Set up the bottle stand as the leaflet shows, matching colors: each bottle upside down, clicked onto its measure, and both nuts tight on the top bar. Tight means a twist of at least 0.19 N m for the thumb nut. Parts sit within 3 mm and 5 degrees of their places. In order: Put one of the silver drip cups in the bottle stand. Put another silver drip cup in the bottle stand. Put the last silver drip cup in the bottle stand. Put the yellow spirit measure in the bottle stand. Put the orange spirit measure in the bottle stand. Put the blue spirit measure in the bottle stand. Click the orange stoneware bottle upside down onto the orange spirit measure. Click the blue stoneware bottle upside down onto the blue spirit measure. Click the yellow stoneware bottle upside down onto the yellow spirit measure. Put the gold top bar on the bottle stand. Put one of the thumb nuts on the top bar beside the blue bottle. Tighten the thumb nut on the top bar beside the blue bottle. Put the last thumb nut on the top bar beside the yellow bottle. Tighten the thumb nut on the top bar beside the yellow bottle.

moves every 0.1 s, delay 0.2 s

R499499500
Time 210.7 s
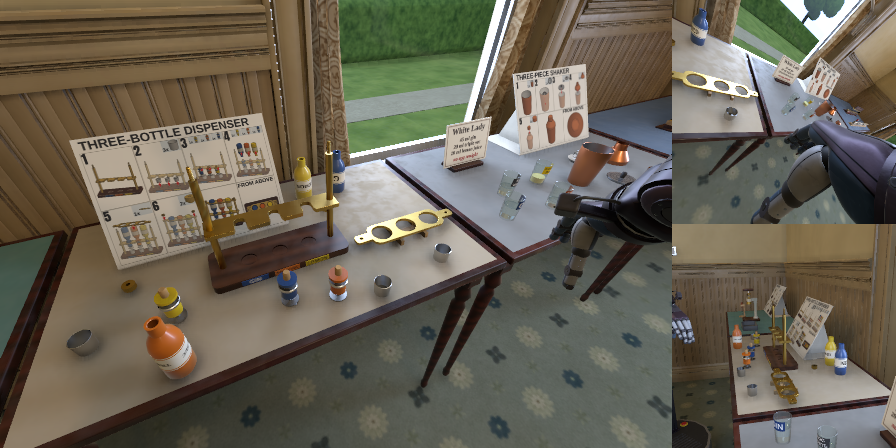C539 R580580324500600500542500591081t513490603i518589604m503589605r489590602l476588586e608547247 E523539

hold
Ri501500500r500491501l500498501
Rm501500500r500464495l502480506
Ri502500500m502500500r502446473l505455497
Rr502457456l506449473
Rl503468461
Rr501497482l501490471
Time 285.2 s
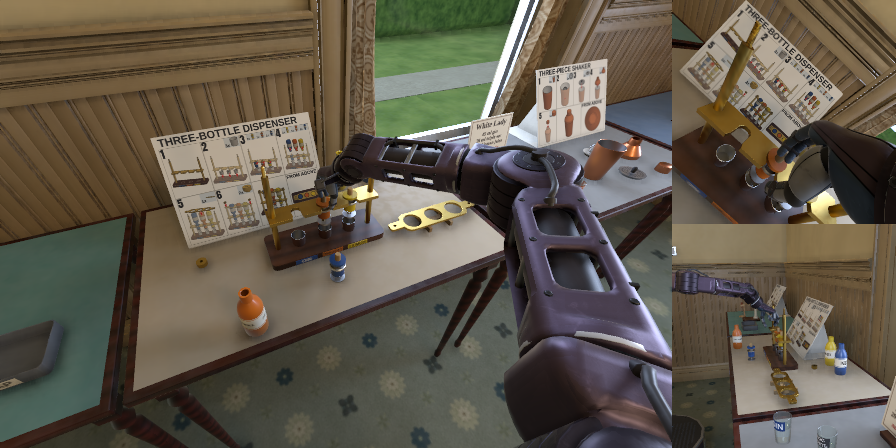C543 R495615386494600505457493590032t513518604i519563605m504562605r492534556l482533550e558560323 E477543

R513527456496492496500e521503490
R510528471e513510493
R504525486499498499500t500501500
R500516495
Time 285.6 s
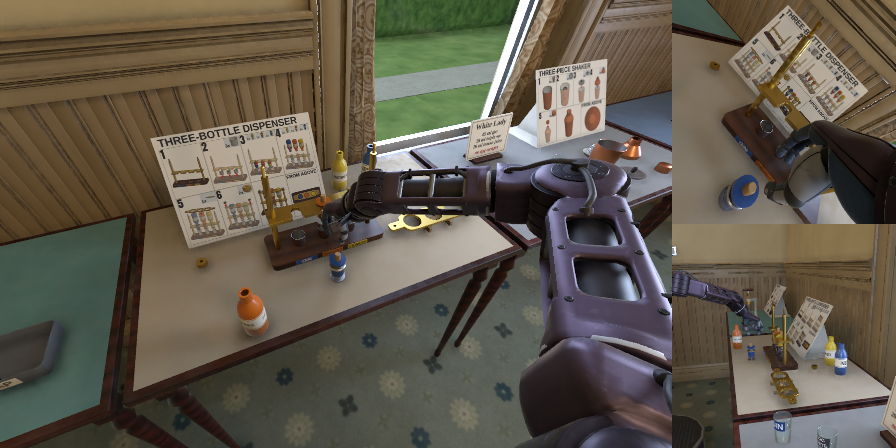C543 R500626367499600501446499584032t513517604i520561605m505561605r492534556l482533550e569561319 E477543

R499507498
hold
hold
hold
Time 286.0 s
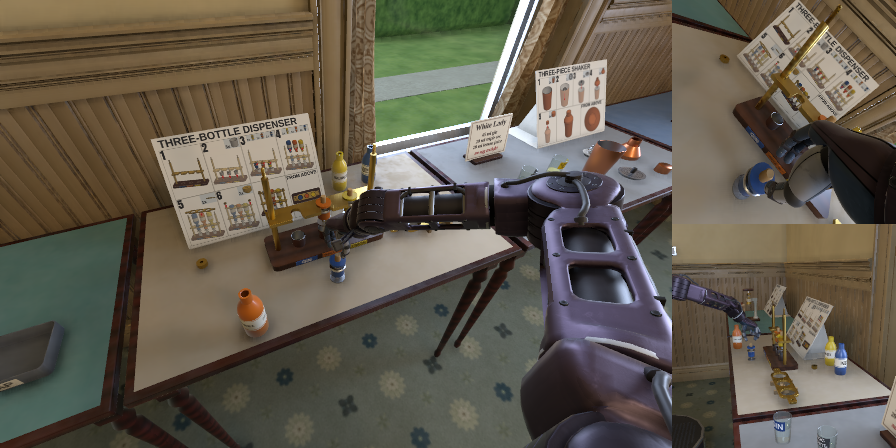C543 R500632365500600500445500584031t513518604i520561605m505561605r492534556l482533550e570565318 E477543

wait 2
R499506499
R499513498
R499517498499500499500
R499514498
R499509498
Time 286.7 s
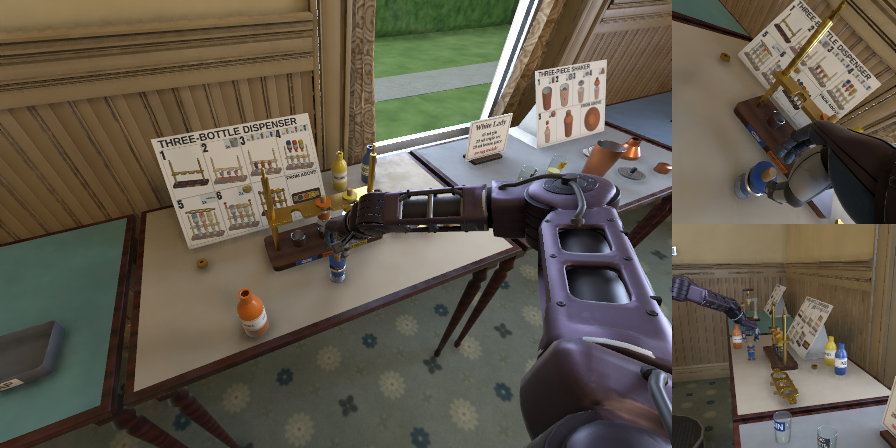C543 R500635365500600500445500584031t513518604i520561605m505561605r492534556l482533550e569566319 E477543

hold
hold
hold
Rt500507501i498497501m498496501
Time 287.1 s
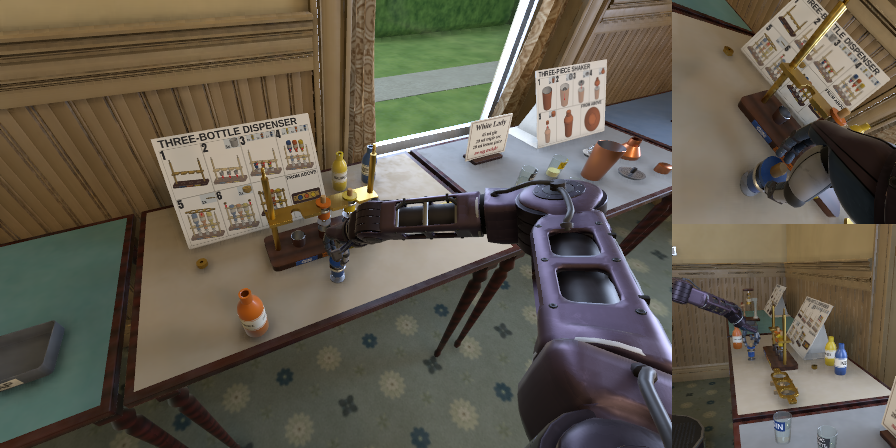C543 R500639365501600499445501584031t513518604i520561605m505561605r492534556l482533550e568568319 E477543

Ri499497501
Rt500508501i499497501m498496501
Rt501510499i500496500m499495500
Rt501511498i500495499m500495499
Rt501509498i500494499m500494499
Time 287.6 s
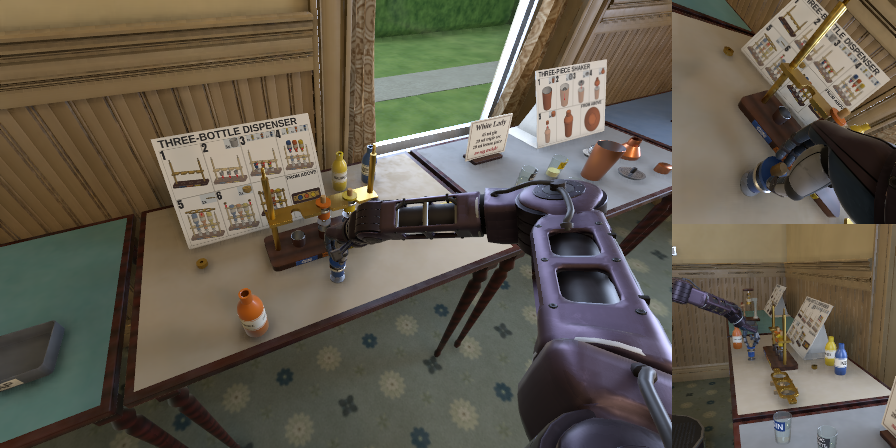C543 R500639365501600499445501584021t513524605i519559606m503558606r492534556l482533550e568568319 E477543

Ri499495499m501494499
Rt501507499m501495499
Rt500511497i499496500m501494498
Rt500512497m500493497
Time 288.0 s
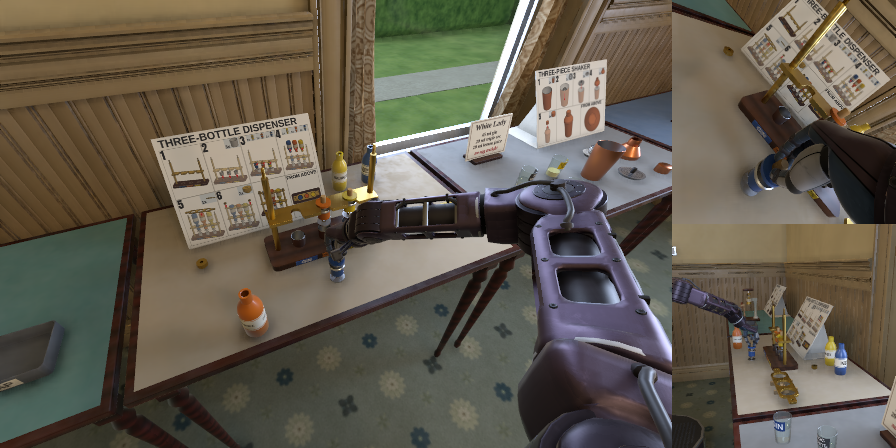C543 R500639365501600499445501584008t514532604i519554606m503552605r492534556l482533550e568568319 E477543

Rt499514495
Ri500495499
Rt498513495m501494497
R500496500
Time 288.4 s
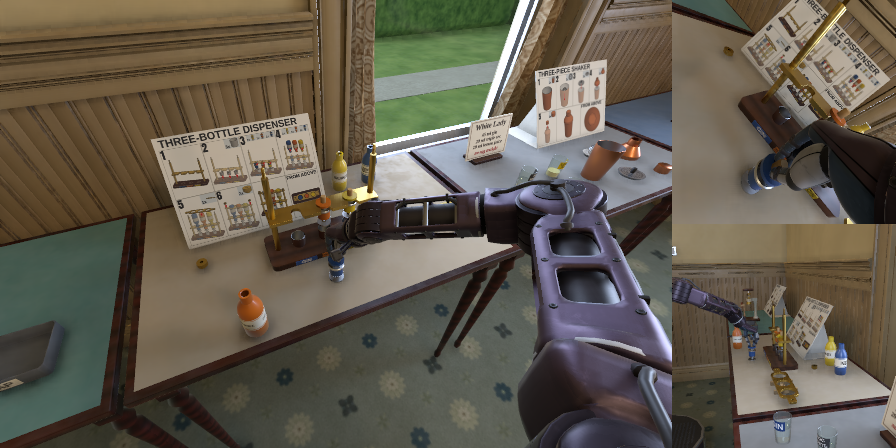C543 R500639365501600499445501584006t514534605i518555607m503550605r492534556l482533550e568568319 E477543

R500489500
R499484499
R499483499
R499487499
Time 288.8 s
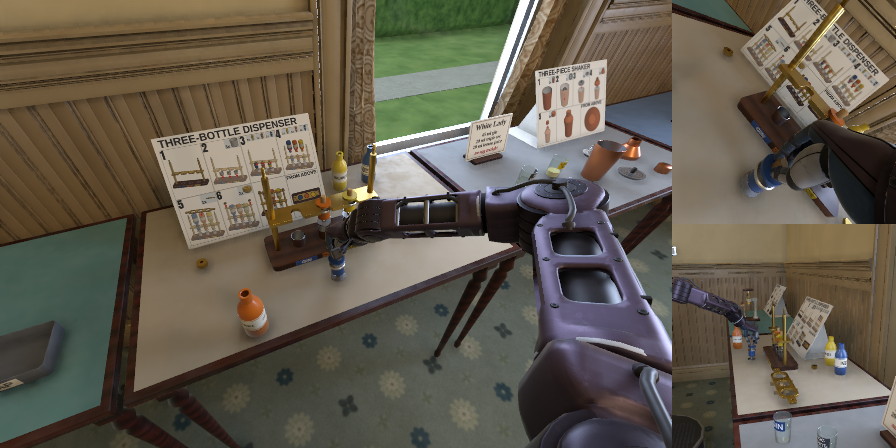C543 R500637365501600499445501584006t514535604i519555607m503551605r492534556l482533550e569567319 E477543

R499493499501500500500
hold
hold
R500499499
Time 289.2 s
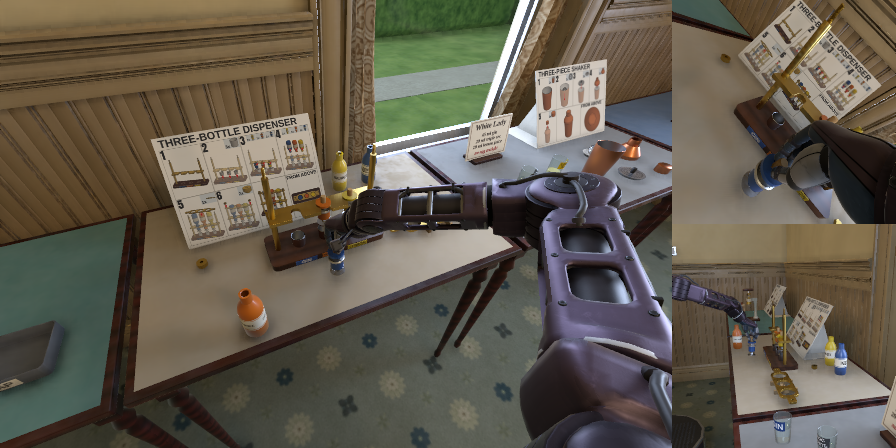C543 R500632365500600500445500584006t514535604i519555607m503551605r492534556l482533550e570565318 E477543

hold
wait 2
R491492504500500501500
R481484509501500502500
R472477514502500503500e480491510
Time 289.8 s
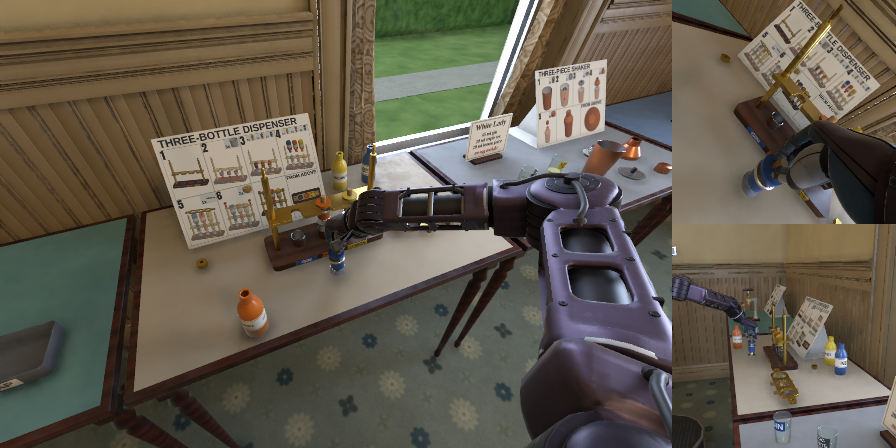C543 R500632365500600500445500584006t514535604i519555607m503551605r492534556l482533550e570565318 E477543

R467474517503500503500e476489511
R465472518503500504500e473489512
R467475517502500503500
R476487516502500502500
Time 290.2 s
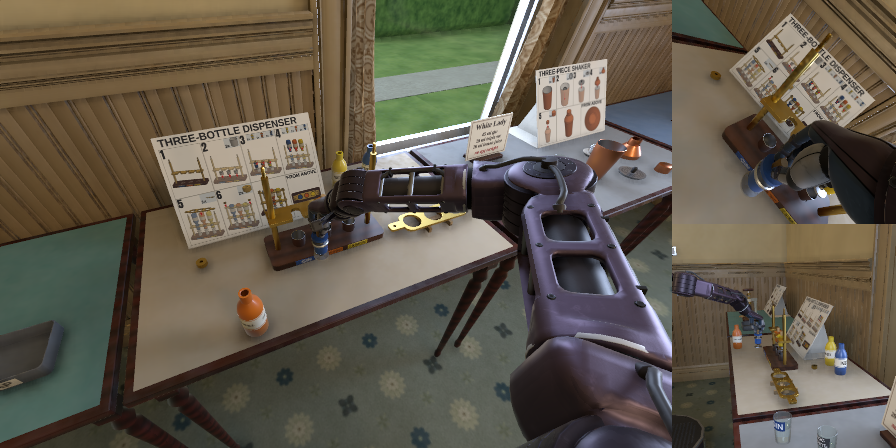C543 R489623371496600502445496584006t514535604i519555607m503551605r492534556l482533550e562561322 E477543

R485501515
R494505509
R498502503
hold
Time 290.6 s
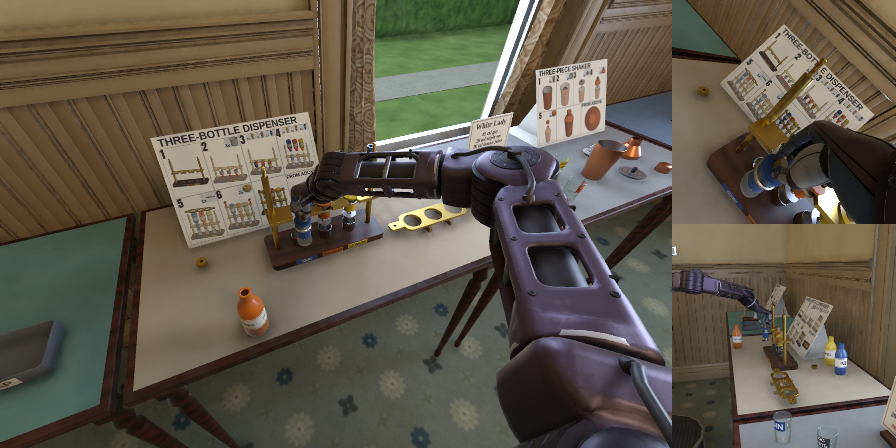C543 R480619378494600504446493584005t514535604i519555607m503551605r492534556l482533550e553560325 E477543

hold
hold
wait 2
R498500501
R497500503501500501500
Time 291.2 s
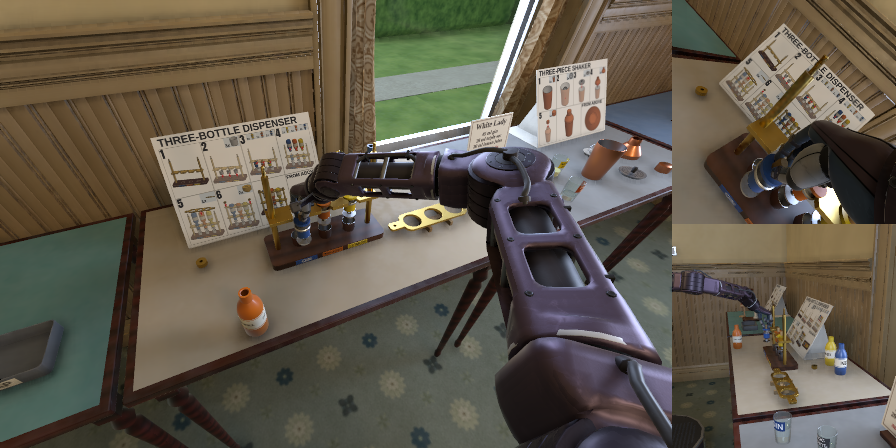C543 R480620379494600504446493584005t514535604i519555607m503551605r492534556l482533550e552561325 E477543

R495499505
R496499507
R495499507
R495499506
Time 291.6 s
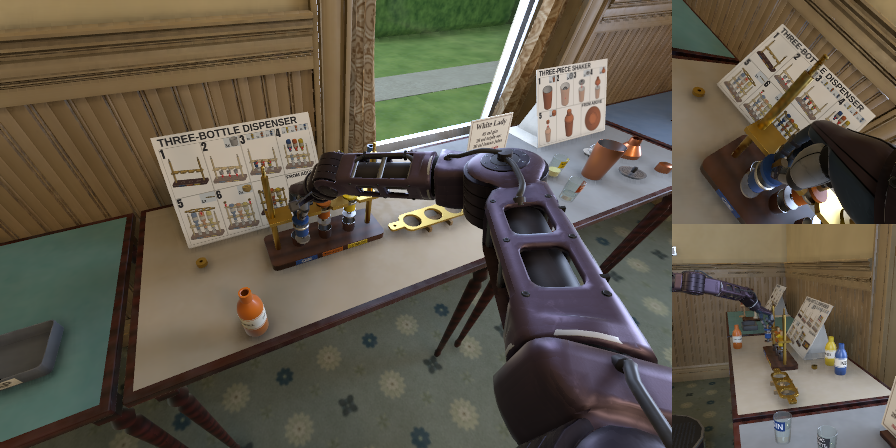C543 R479620380493600505446492583005t514535604i519555607m503551605r492534556l482533550e551561325 E477543

hold
R499498501
hold
hold
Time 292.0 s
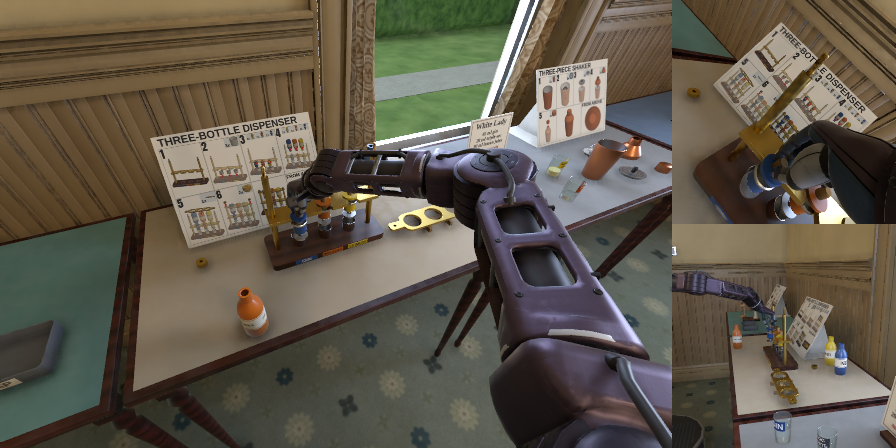C543 R478620383493600505446492583005t514535604i519555607m503551605r492534556l482533550e548562326 E477543

hold
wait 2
R497499505
R495499511
R493499514
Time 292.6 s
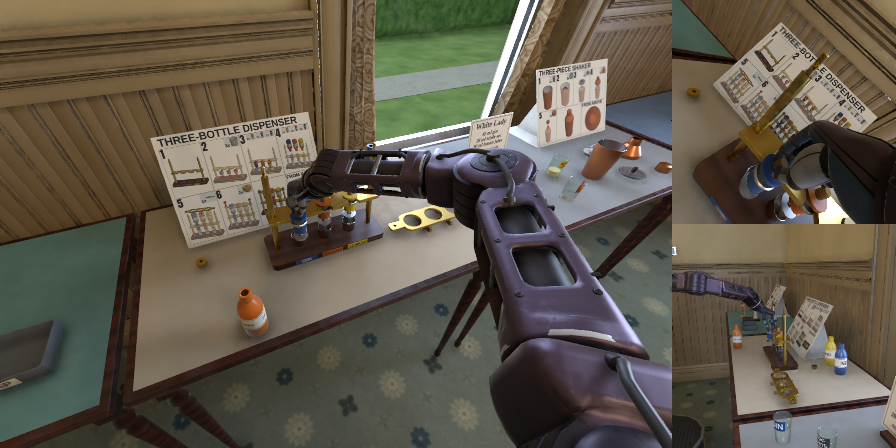C543 R478620383493600505446492583005t514535604i519555607m503551605r492534556l482533550e548562326 E477543

R494499512
R495499509
R496499507
R497499504
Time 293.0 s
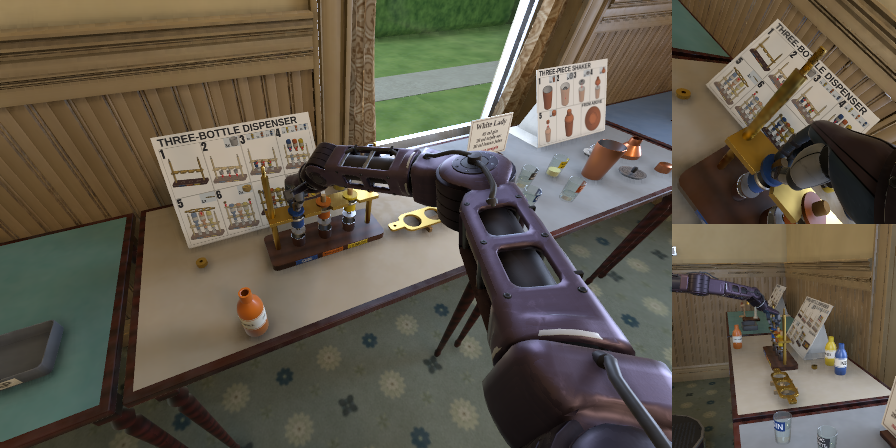C543 R475620389493600505446492584005t514535604i519555607m503551605r492534556l482533550e543563327 E477543

hold
R499499500t497505497
R500499498
Rt496506497
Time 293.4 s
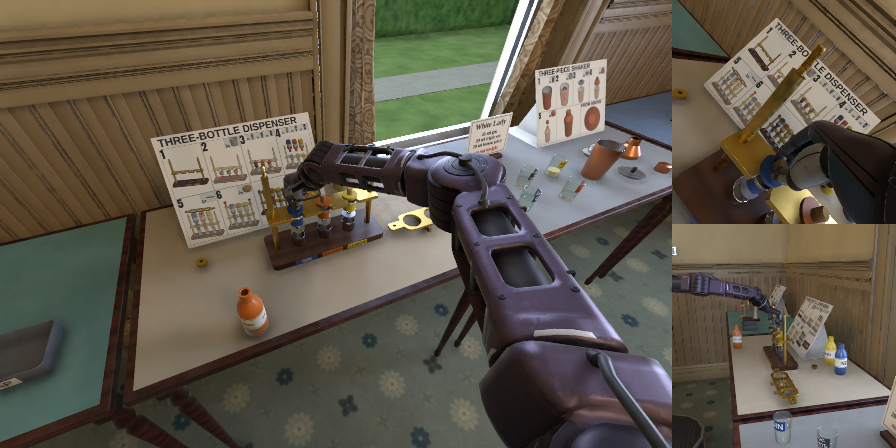C543 R475620390493600505446492583006t513534605i519554607m503550605r492534556l482533550e540564327 E477543

Rt497510495
Rt498514494
Rt499516494
hold
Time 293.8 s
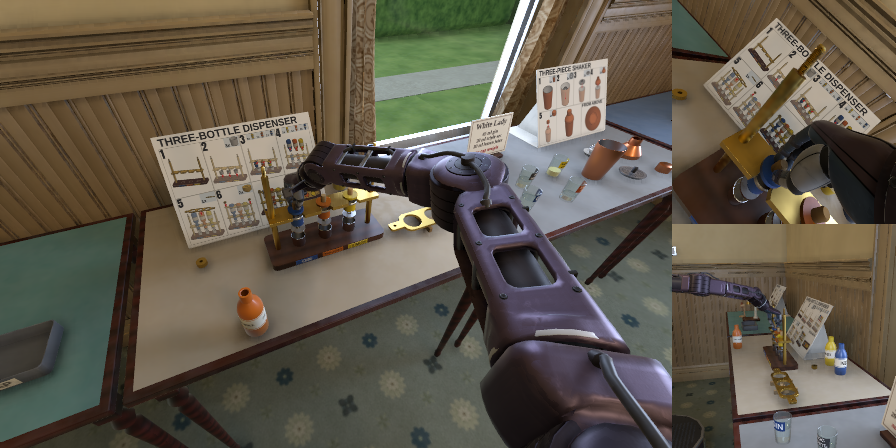C543 R475620390493600505446492584006t511533604i519553607m503550605r492534556l482533550e541563327 E477543

hold
hold
hold
R500498498
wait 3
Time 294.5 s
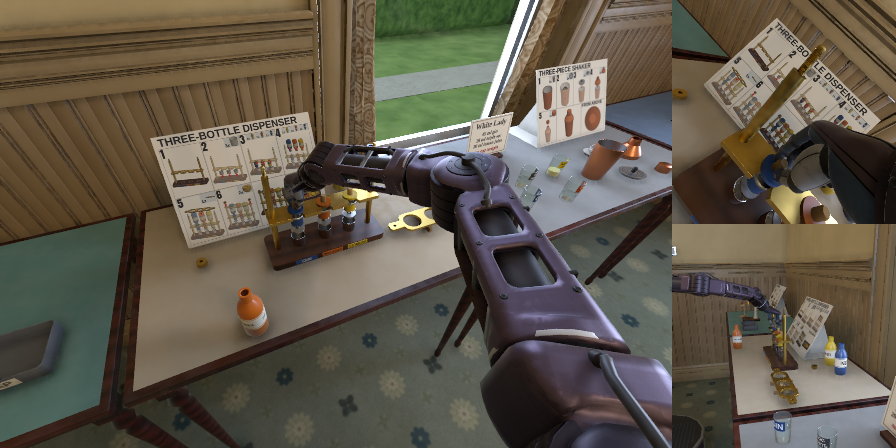C543 R475620390493600505446492584005t510535604i519554607m503551605r492534556l482533550e541563327 E477543

Rt500507498i500497500m500496499
Rt500499500i500499500m500499500
Rt500498500i500502500m500502500
R499499499t500496499i499504499m500504499
Rt500488500i499509499m500511500
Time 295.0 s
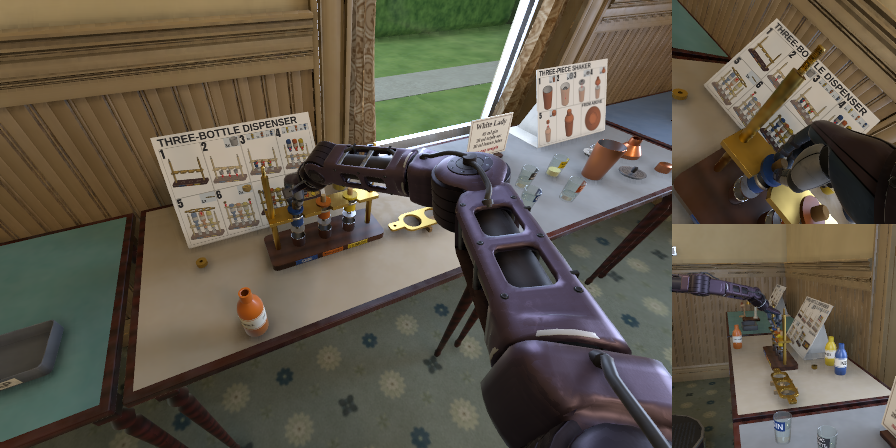C543 R475620390493600505446492584007t510534604i519555607m503552606r492534556l482533550e541563327 E477543

Rt501474500i500518498m501522500
Rt502466501i501526498m501530500
Ri501520499m502520499
Ri501510499
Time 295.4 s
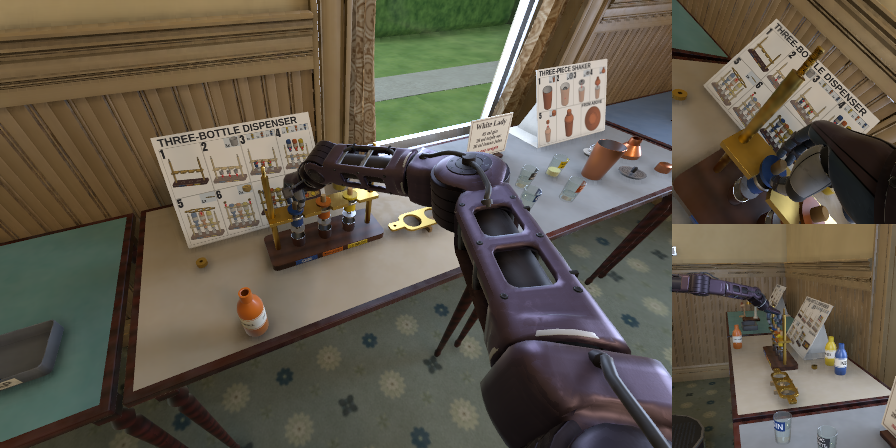C543 R475620390493600505446492583030t511522604i518565606m503564606r492534556l482533550e541563327 E477543

hold
hold
Rt500499500
R501491497
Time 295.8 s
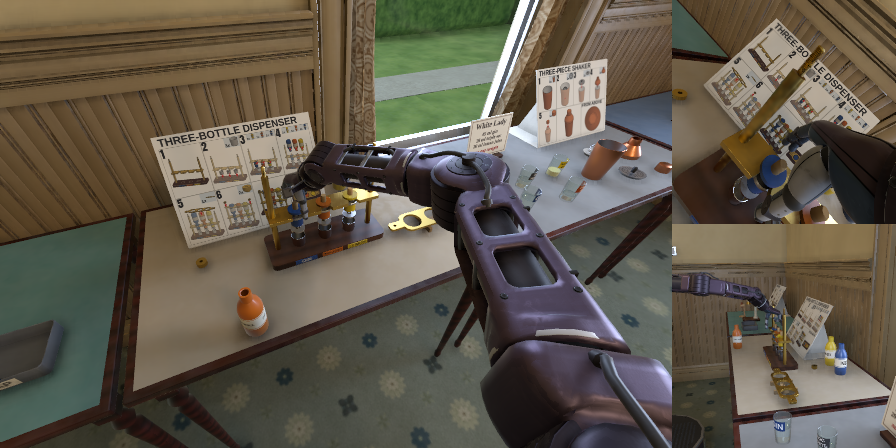C543 R475620390493600505446492583075t512496604i520584605m505583605r492534556l482533550e541563327 E477543

R502478494499500502500e510486500
R504475483495499507500
R506486468488498515500
R507501457482497521500
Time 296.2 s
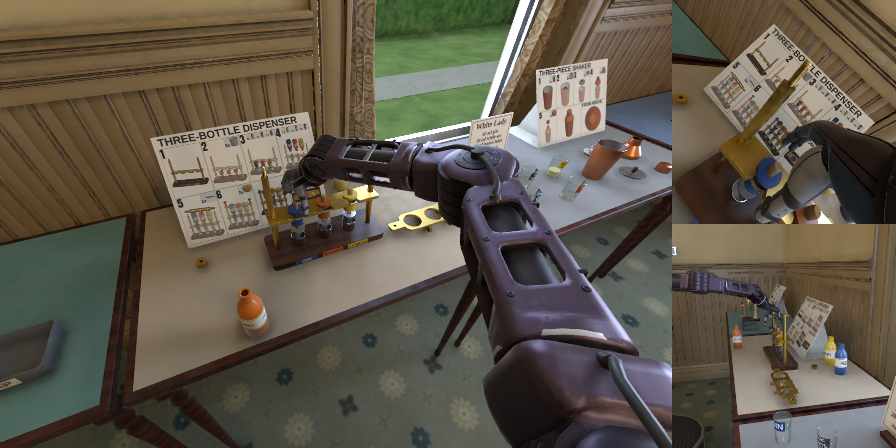C543 R475615388491600504446492584076t512495604i520584605m505584605r492534556l482533550e543561327 E477543

R505512453480497524500
R500519452480498525500
R494525450481500526500
R489528453481501526500
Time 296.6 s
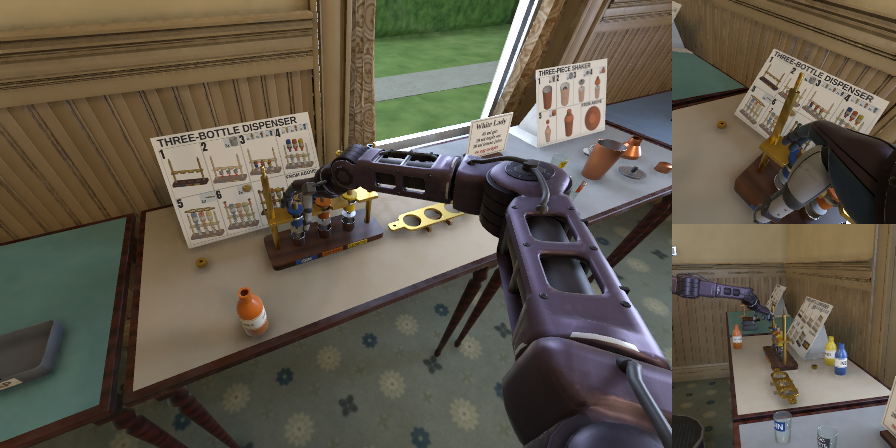C543 R477616372464591481445495583076t512495604i520584605m505584605r492534556l482533550e557564324 E477543

R486530456481501525500
R485530461480501525500
R488526466481500525500
R492524470481499525500
